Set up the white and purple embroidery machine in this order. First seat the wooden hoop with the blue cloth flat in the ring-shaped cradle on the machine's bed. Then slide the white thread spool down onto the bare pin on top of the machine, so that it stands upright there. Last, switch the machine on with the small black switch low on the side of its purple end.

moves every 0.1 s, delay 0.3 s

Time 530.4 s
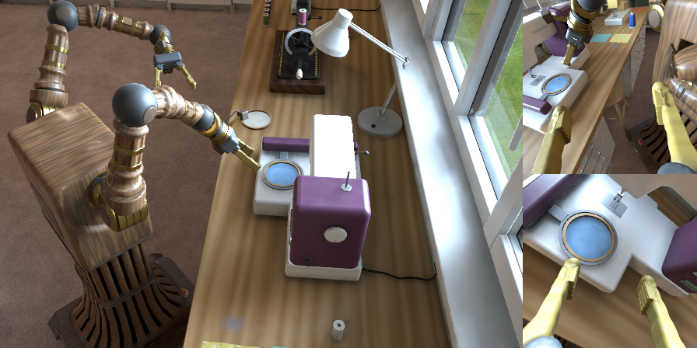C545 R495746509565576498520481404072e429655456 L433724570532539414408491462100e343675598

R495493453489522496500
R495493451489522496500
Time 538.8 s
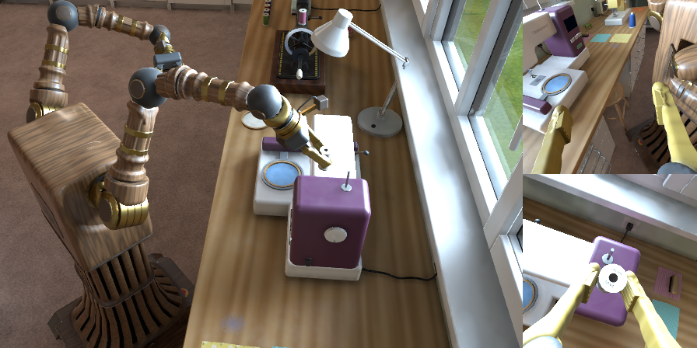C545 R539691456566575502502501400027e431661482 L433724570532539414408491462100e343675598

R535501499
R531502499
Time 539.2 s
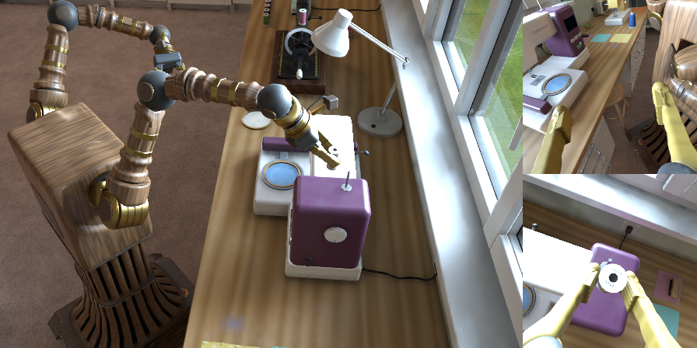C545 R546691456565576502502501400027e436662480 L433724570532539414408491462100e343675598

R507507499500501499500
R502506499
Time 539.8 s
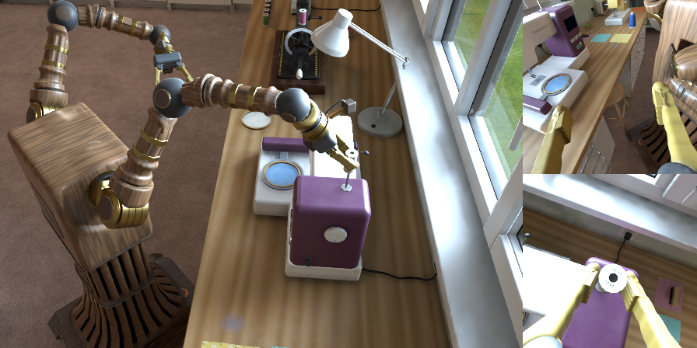C545 R554694456566575502502501400027e445666478 L433724570532539414408491462100e343675598

hold
hold
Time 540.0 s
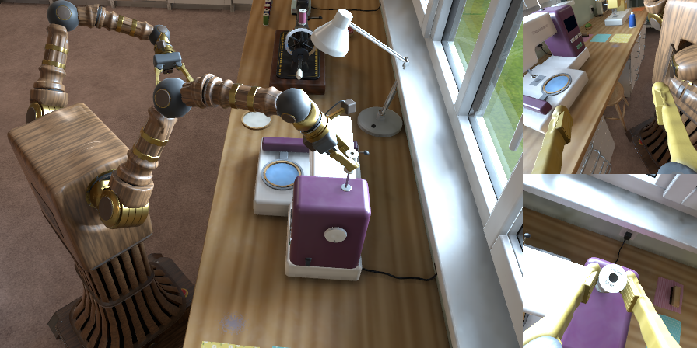C545 R555694456566575501501501400027e445666478 L433724570532539414408491462100e343675598

hold
R498500499
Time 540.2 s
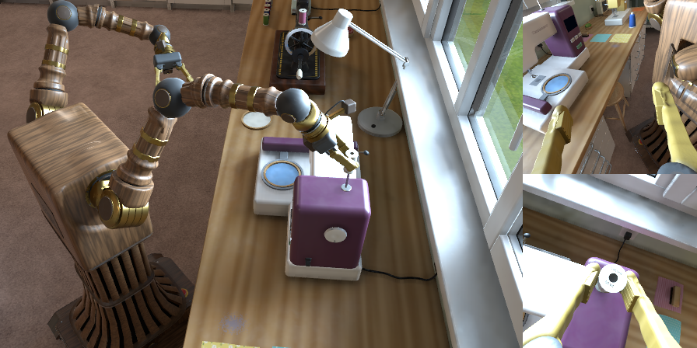C545 R555694456566575501501500400027e445666478 L433724570532539414408491462100e343675598

hold
hold
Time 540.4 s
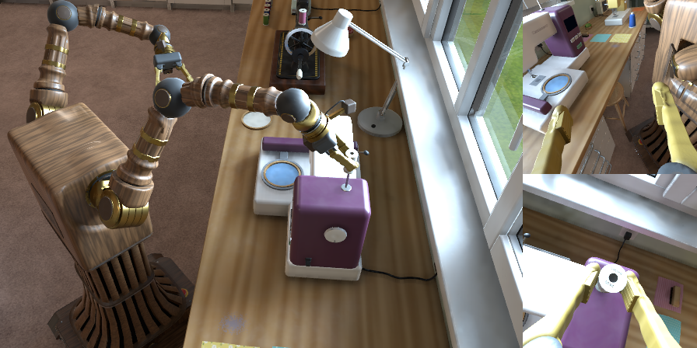C545 R555694456566575501501500400027e445666478 L433724570532539414408491462100e343675598

hold
R498501499
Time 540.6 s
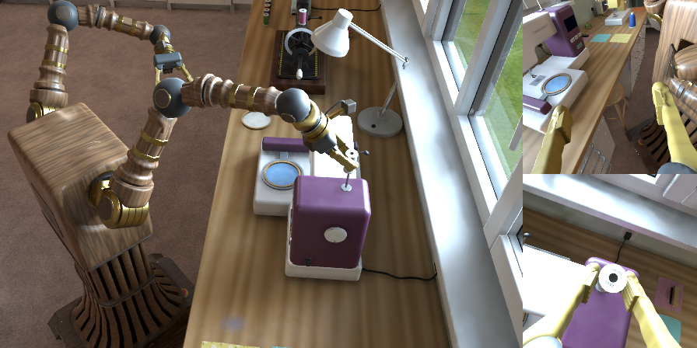C545 R554694456566575501501500400027e445666478 L433724570532539414408491462100e343675598

R498502499
R498504500
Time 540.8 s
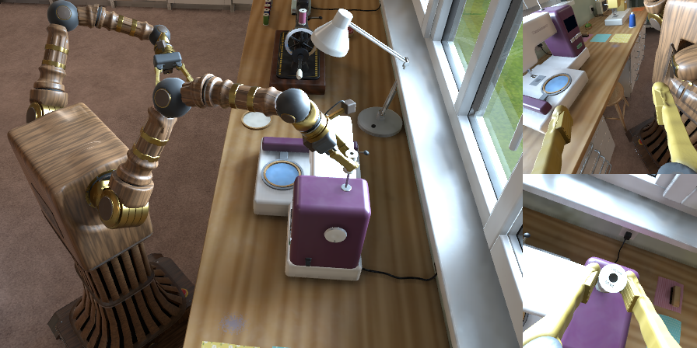C545 R554694456566575501501500400027e445666478 L433724570532539414408491462100e343675598

R499505500
R499507499
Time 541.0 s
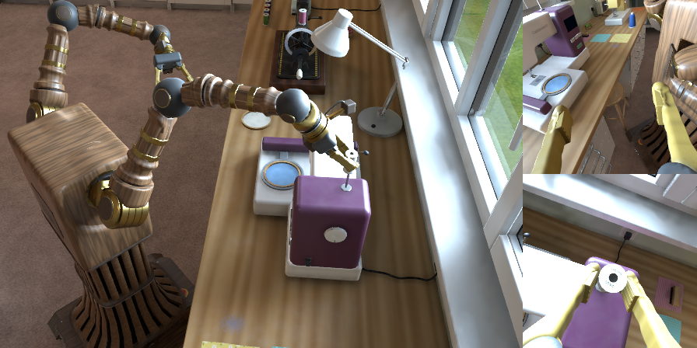C545 R554694456566575501501500400027e445666478 L433724570532539414408491462100e343675598

R499507499
R498507499
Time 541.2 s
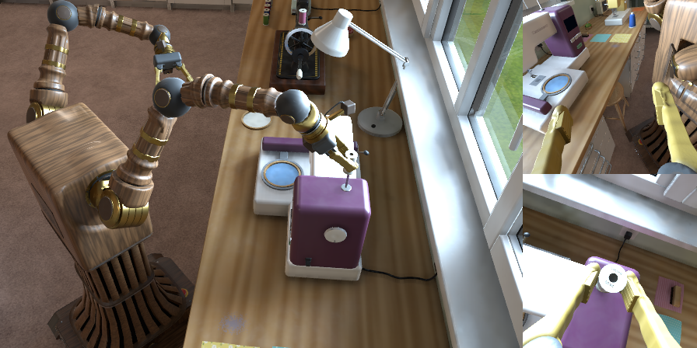C545 R554695456566575501501500400027e445666478 L433724570532539414408491462100e343675598

R498507499
R498507499
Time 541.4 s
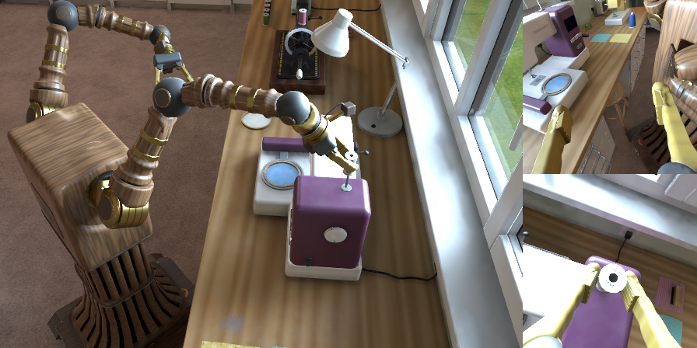C545 R555696456566575501501500400027e445666479 L433724570532539414408491462100e343675598

R499507499
R498507499
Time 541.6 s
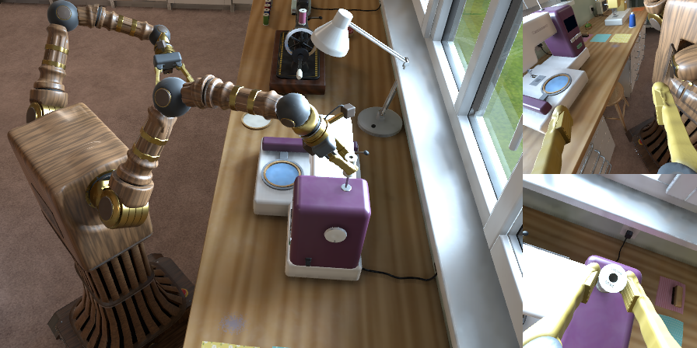C545 R554698456566575501501500400027e445666479 L433724570532539414408491462100e343675598

R498507499
R498507499
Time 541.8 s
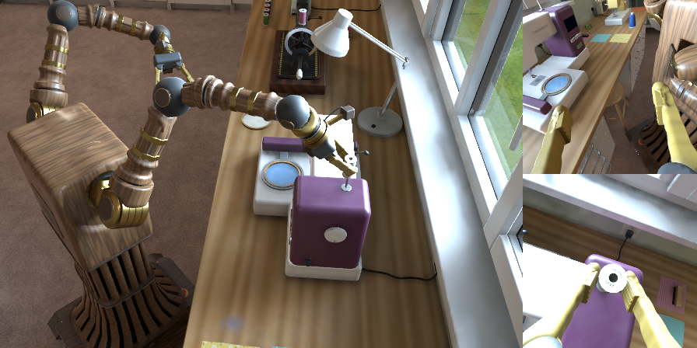C545 R555699456566575501501501400027e445666479 L433724570532539414408491462100e343675598

R498506499
R499507499
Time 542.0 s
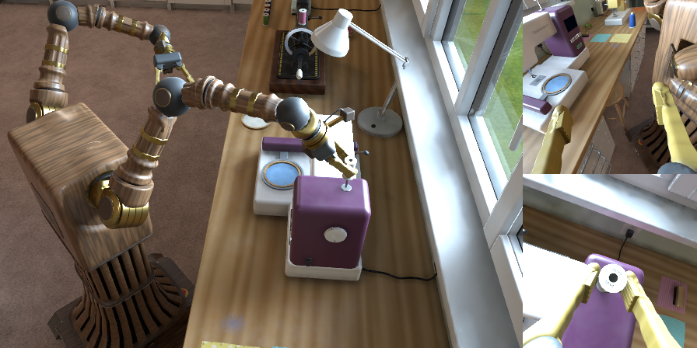C545 R555700456566575501501501400027e445666480 L433724570532539414408491462100e343675598

R498507499
R498507499
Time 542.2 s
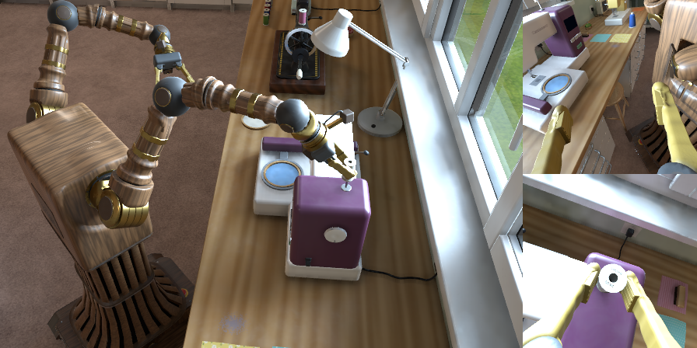C545 R554701456566575501501500400027e445666480 L433724570532539414408491462100e343675598

R498506499
R499506499
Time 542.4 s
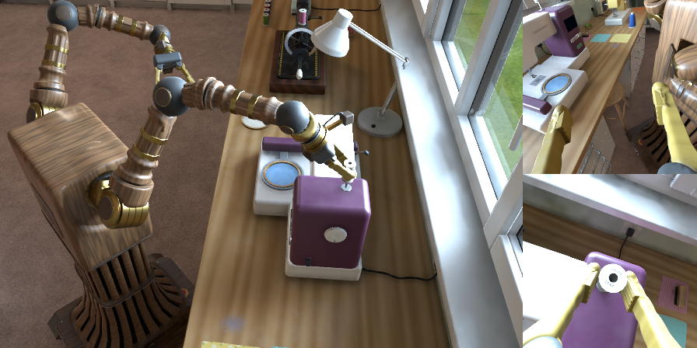C545 R554702456566575501501500400027e445666480 L433724570532539414408491462100e343675598

R499507498
R499507498
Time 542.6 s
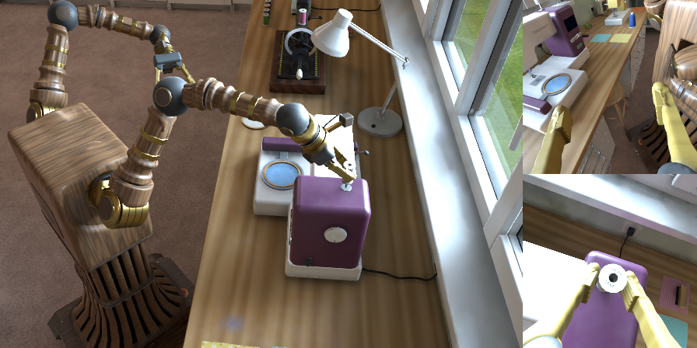C545 R554704456566575501501501400027e445666480 L433724570532539414408491462100e343675598

R498507498
R498507499
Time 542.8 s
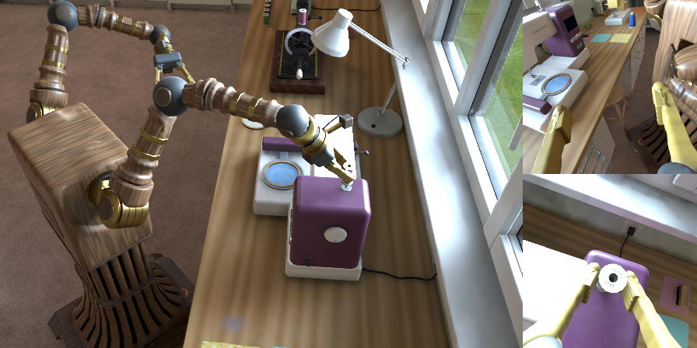C545 R555705456566575501501500400027e445666480 L433724570532539414408491462100e343675598

R498507499
R498507499
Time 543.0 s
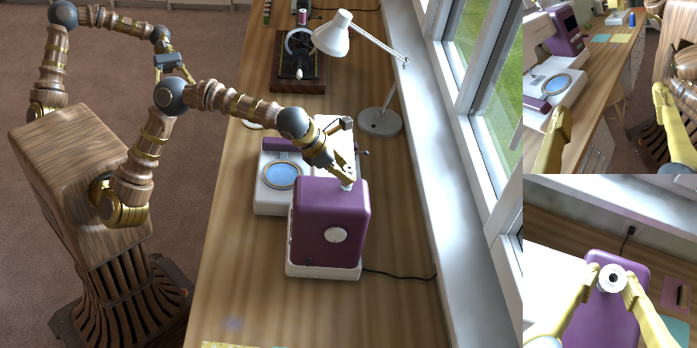C545 R555706456566575501502500400027e445666481 L433724570532539414408491462100e343675598

R498506499
hold
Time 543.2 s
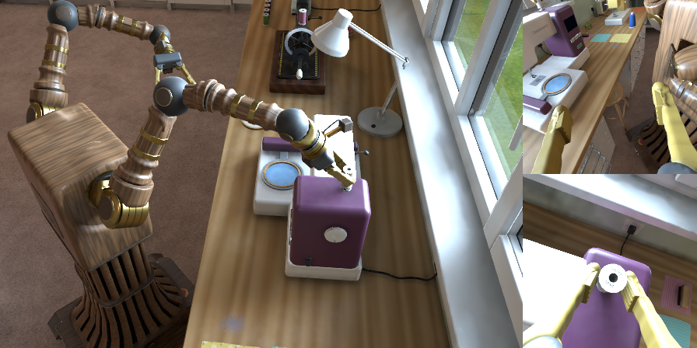C545 R555707456566575501501500400027e445667481 L433724570532539414408491462100e343675598

hold
R499501499
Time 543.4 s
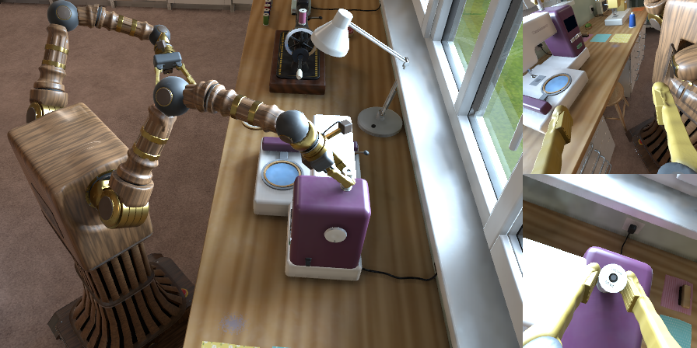C545 R554709456566575501501500400027e445667481 L433724570532539414408491462100e343675598

hold
hold
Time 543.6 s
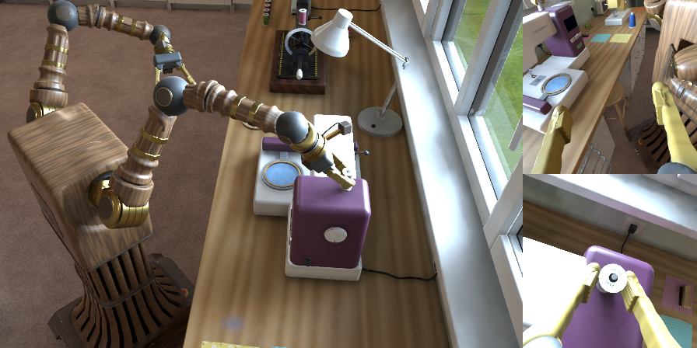C545 R554709456566575501501500400027e445667481 L433724570532539414408491462100e343675598

R499501499500500500525
hold
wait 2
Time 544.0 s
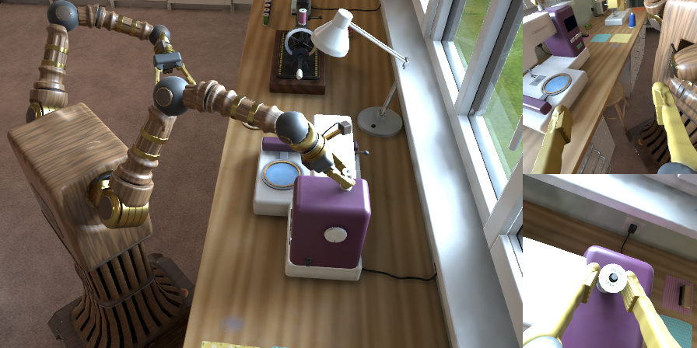C545 R554709456566575501501500400027e445667481 L433724570532539414408491462100e343675598

R494497499
R481493498e495500505
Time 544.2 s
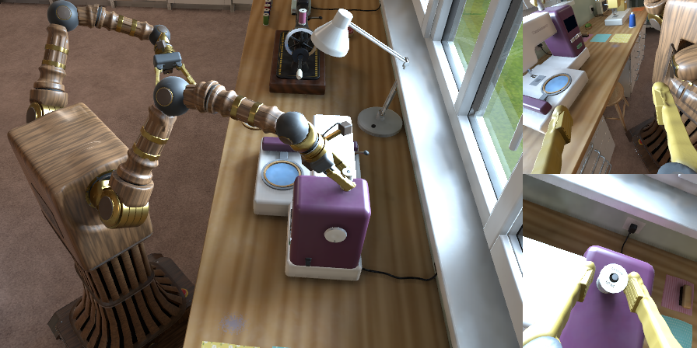C545 R555710456566575501502500400047e445667481 L433724570532539414408491462100e343675598

R467487496
R456484491501498500500
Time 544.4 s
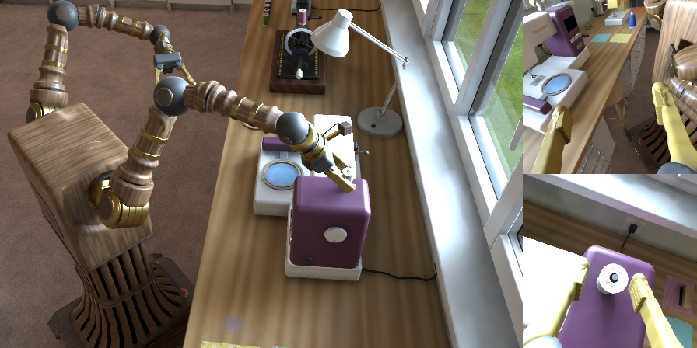C545 R555710456566575501502500400052e445667481 L433724570532539414408491462100e343675598

R453486483500496500493
R458494467500493500500
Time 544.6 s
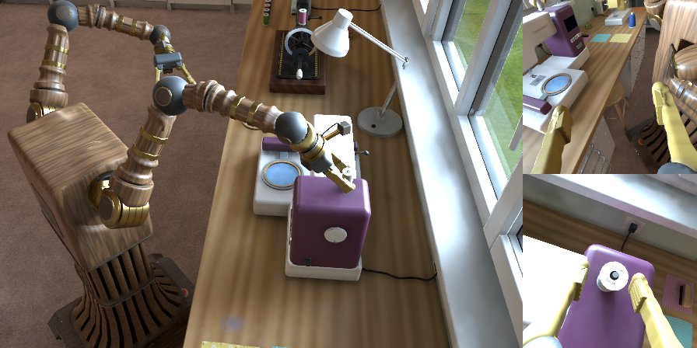C545 R554710456566575501501500400052e443666481 L433724570532539414408491462100e343675598

R465502452500490499488e492488474
R470508442501488499500e505492471
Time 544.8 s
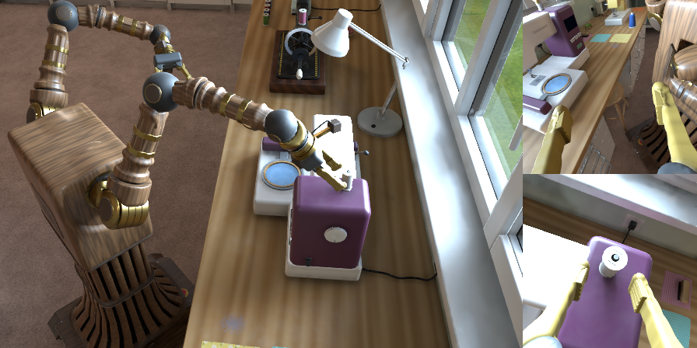C545 R549708456566575501502500400052e437663481 L433724570531539414408491462100e343675598

R472512440501487499491e515497474
R474518441500486499500e524502477
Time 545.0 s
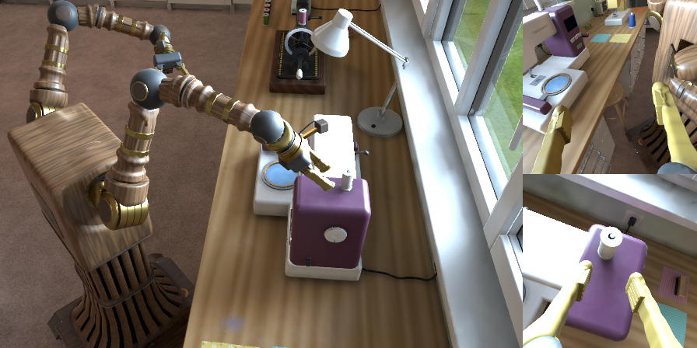C545 R539705452566575504505500400045e431660479 L433724570531539414408491462100e343675598

R476524446500484499493e530505478
R481533455500482499500e536509477
